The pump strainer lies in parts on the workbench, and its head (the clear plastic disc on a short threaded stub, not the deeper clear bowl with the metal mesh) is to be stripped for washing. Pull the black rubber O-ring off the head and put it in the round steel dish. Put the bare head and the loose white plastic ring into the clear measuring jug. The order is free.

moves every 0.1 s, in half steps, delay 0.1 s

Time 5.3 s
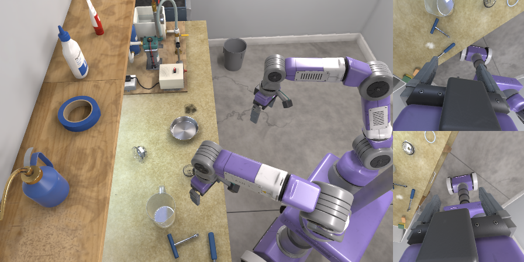C557 R562715408500600500567500574094e636655394 L507716330500600500568500574094e574655297

hold
L499508507
L499518518
L499534530
L496548541
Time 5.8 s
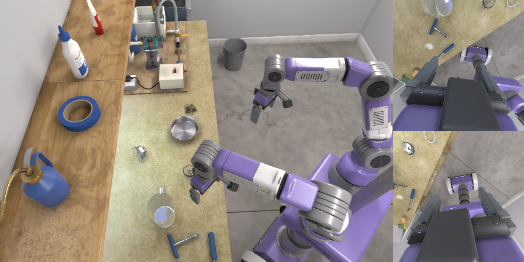C557 R562714408500600500567500574094e636655394 L506720334500600500568500574094e572655298

L496556547
L498556548500500500497
L498556548
L498556548
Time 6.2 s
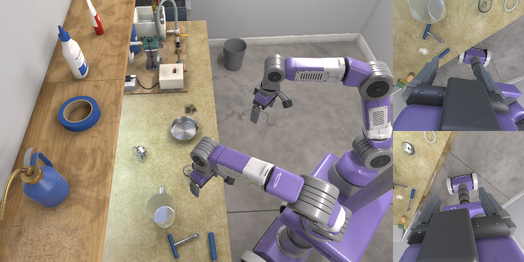C557 R562714408500600500567500574094e636655394 L506734345501600500568500573091e566658303

L498556548
L498556548
L496556550
L496556550500500500497
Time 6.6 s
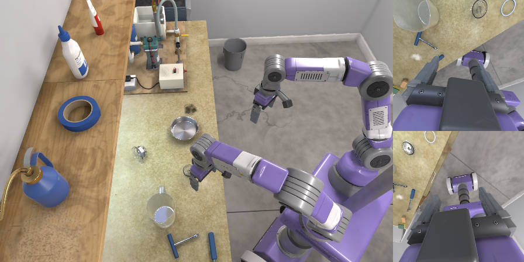C557 R562714408500600500567500574094e636655394 L505746356501600500568500573091e560662310

L496556550
L496556550
L498556551501500501497
L499556550
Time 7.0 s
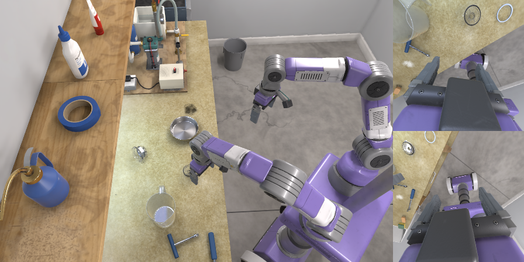C557 R562715408500600500567500574094e636655394 L504759367501600500568500573087e554667318

L498556548
L498556548
L498556548
L496556547500500500497
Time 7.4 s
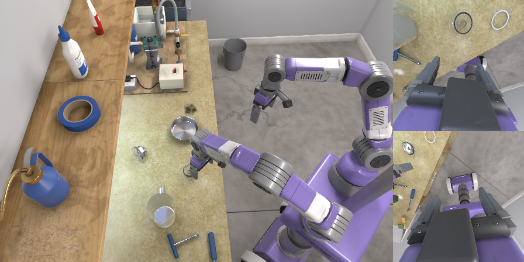C557 R562715408500600500567500574094e636655394 L504769376500600500568500574087e548674327

L496556547
L498556548
L498548542
L496536533
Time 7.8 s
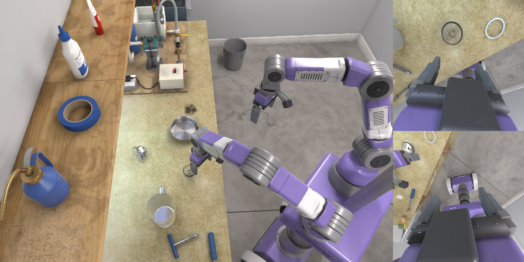C557 R562715408500600500567500574094e636655394 L503781386501600499568500573084e545684337

L497522520
hold
hold
hold
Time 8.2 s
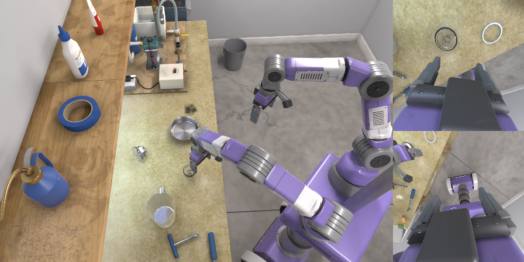C557 R562714408500600500567500574094e636655394 L503784388501600500568500573084e544686339

L500500500
L500502503
L500510517
L502520533500500500497
L503532551
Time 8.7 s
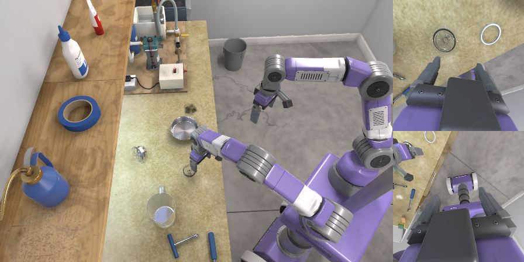C557 R562714408500600500567500574094e636655394 L503786392501600500568500573084e544689342

L502538564
L504542568
L504542568
L504540568
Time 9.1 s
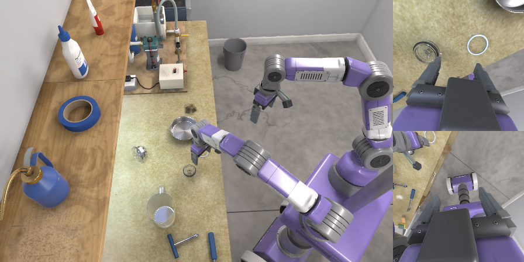C557 R562715408500600500567500574094e636655394 L504796408501600499568500574081e544701353

L502536566
L502530552
L502522535
L502510518
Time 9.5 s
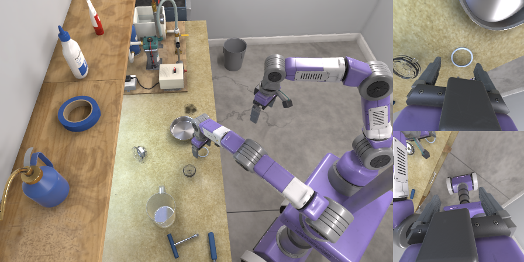C557 R562715408500600500567500574094e636655394 L504801417501600499568500574081e546715361

L500504506
hold
hold
hold
L500500500500500500497
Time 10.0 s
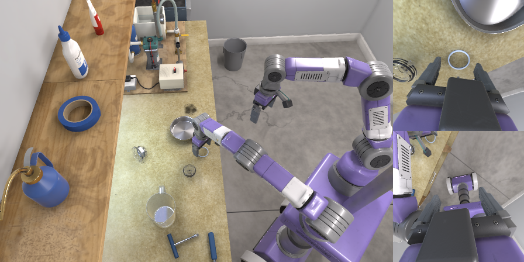C557 R562715408500600500567500574094e636655394 L504802418501600500568500573081e547716362

L500506500
L503514500
L504524499500500500496
L503528497
L503526497
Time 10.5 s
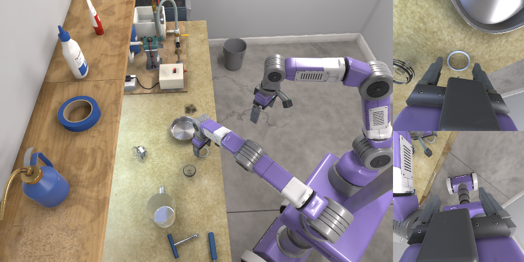C557 R562715408500600500567500574094e636655394 L505805418501600500568500573074e546718362

L503518500
L501510501
hold
L500500500500500500497
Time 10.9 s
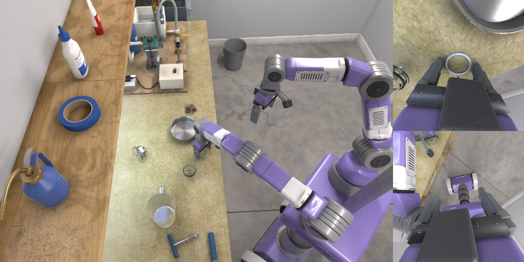C557 R562715408500600500567500574094e636655394 L505809417501600500568500573074e546720363

L500500500500500500496
hold
hold
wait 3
L500500500500500500496
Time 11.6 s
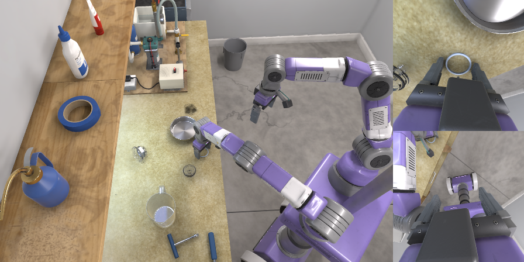C557 R562715408500600500567500574094e636655394 L505809417501600500568500573070e546720363

hold
L500500500500500500496
hold
L500498500500500500496
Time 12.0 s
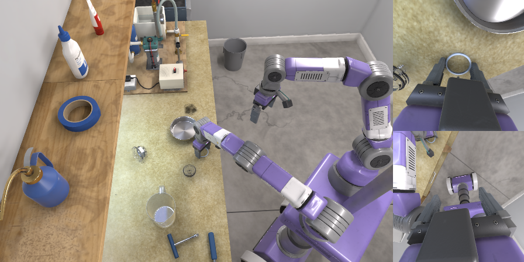C557 R562715408500600500567500574094e636655394 L505809417501600500568500573062e546720363

hold
L500500500500500500496
hold
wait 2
L500484500
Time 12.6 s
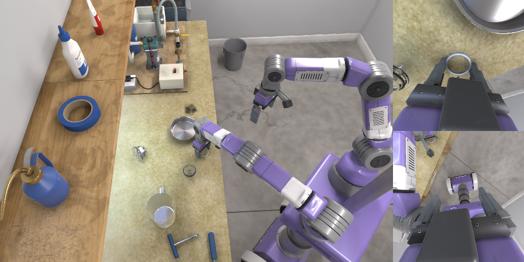C557 R562715408500600500567500574094e636655394 L505809417501600500568500573060e546719363

L500464497
L498444493
L496432487
L494432483
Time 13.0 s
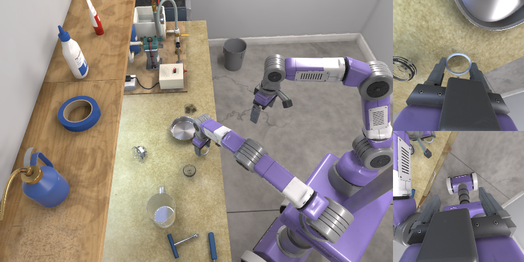C557 R562715408500600500567500574094e636655394 L505798416500600500568500573060e546711360

L493438479
L488444472
L484448465
L480452458
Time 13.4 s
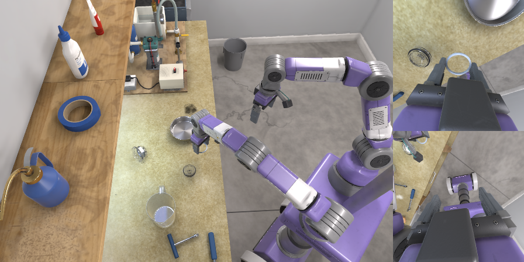C557 R562715408500600500567500574094e636655394 L503785410500600500568500573060e546700355

L475452451
L470454445
L465456441
L465458438
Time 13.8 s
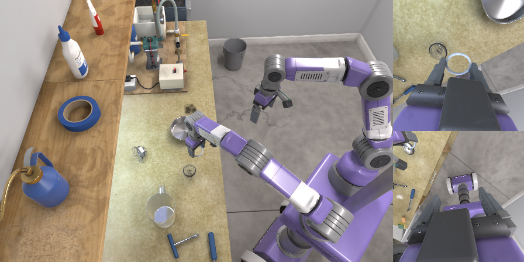C557 R562715408500600500567500574094e636655394 L495774397501600500568500573060e544692346

L465462435
L464468437
L462476435
L464482437
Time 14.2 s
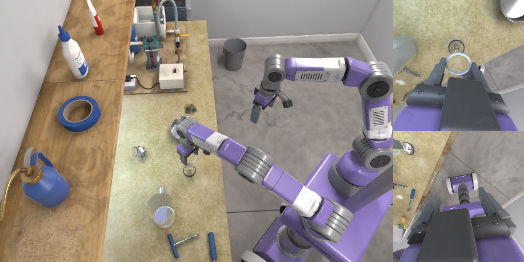C557 R562715408500600500567500574094e636655394 L488768383501600500568500573060e542688337

L467488437e488494458
L467492437
L465494435
L464494434
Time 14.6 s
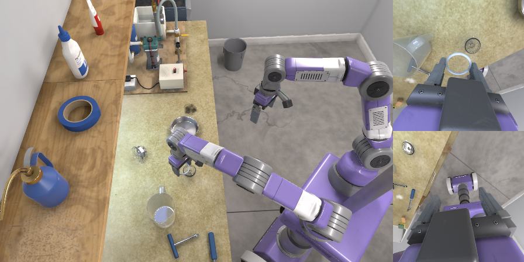C557 R562715408500600500567500574094e636655394 L481766371501600500568500573060e540687329

L462494430
L461496428
L461496428
L461496431
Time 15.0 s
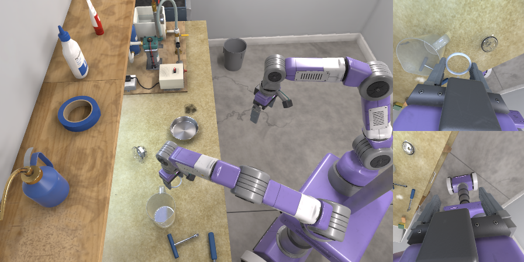C557 R562714408500600500567500574094e636655394 L473765356501600500568500573060e537688322

L465498435
L468500441
L470502445
L474514452
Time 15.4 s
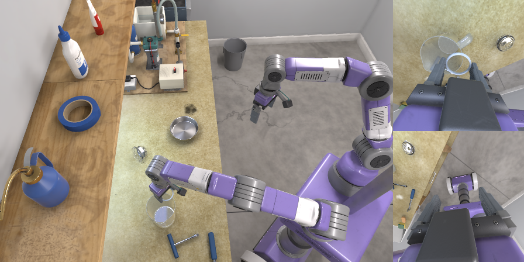C557 R562714408500600500567500574094e636655394 L466765343501600500568500573060e534692317

L478530459
L483538469
L488536480
L494522492
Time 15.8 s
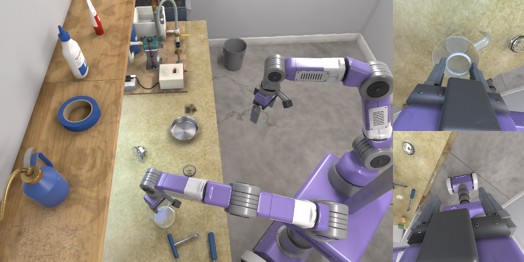C557 R562715408500600500567500574094e636655394 L462772336501600500568500573060e532697315

L499508499
hold
hold
L500508500
L500520500
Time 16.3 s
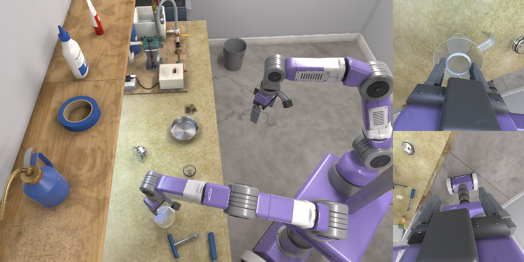C557 R562714408500600500567500574094e636655394 L462773336501600500568500573060e532698315

L500534500
L499542499
L499546499
L499544499
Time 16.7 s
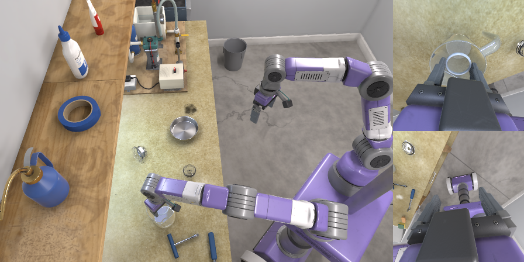C557 R562715408500600500567500574094e636655394 L462782335501600499568500573060e530701315

L500544500
L500542500
L500534500
L500526500500500500514
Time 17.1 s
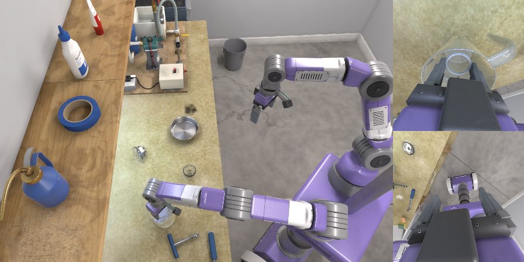C557 R562715408500600500567500574094e636655394 L462790335501600499568500573060e529706315

L500514500500500500506
hold
hold
hold
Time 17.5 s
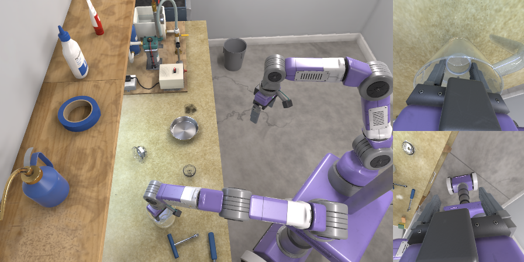C557 R562715408500600500567500574094e636655394 L462792335501600499568500573066e529707315

hold
hold
hold
L500484500
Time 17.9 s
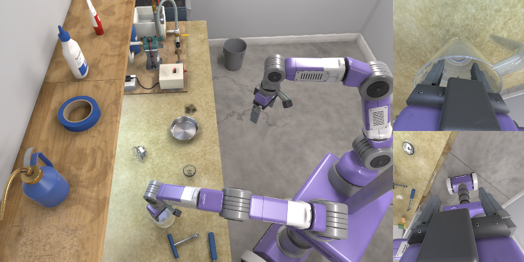C557 R562715408500600500567500574094e636655394 L462792335501600499568500573066e529707315

L500466500500500500496
L500446500
L501432501
L500426500500500500495
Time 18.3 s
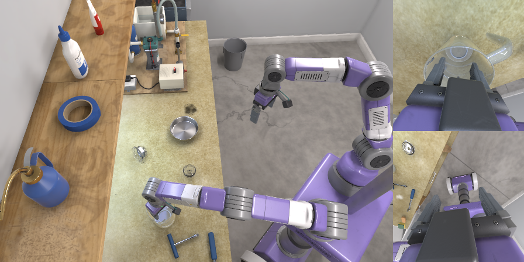C557 R562715408500600500567500574094e636655394 L462782335501600499568500573062e530701315

L500428500
L500440500
L499456501
L499478501
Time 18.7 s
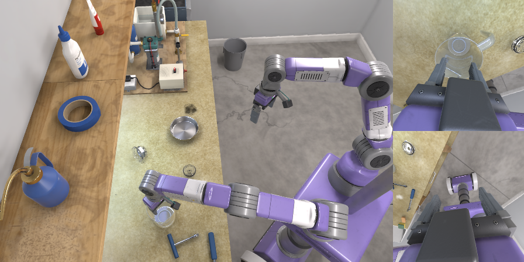C557 R562715408500600500567500574094e636655394 L461768335500600500568500574057e532696315

hold
L500500500
hold
R499502499
R486510495501496501500
R470522488501492504500
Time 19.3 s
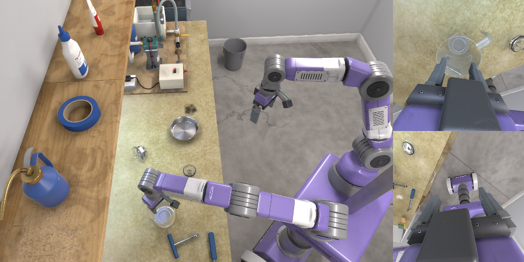C557 R562715408499600500567500574094e635656394 L461768335501600499568500573057e532696315

R450536479503488508500
R437546475504486510496
R433550474506484511500
R433552477506484511495
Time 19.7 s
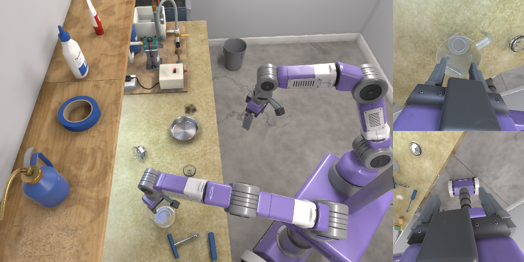C557 R551723404494600502560502580094e627659392 L461768335501600499568500573057e532696315

R435552478506484511500
R436552480504484513500
R439554480504484513500
R440556481504484513497
